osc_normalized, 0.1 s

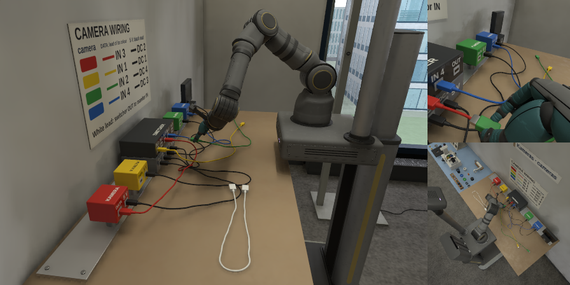R 457 157 103, 56 -5 -82, -8 -100 1, 4, tips 14 28 104, 13 52 105, 5 38 52. Base. Camera 272 1054 495, 13 -90 -41, -99 -14 1

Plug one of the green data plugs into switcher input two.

[0.005, 0.032, 0.000, 0.004, 0.001, 0.014, 1.00, 0.000, 0.000, 0.000, 0.000, 0.000, 0.000, 0.000, 0.000, 0.000, 0.000, 0.000, 0.000]
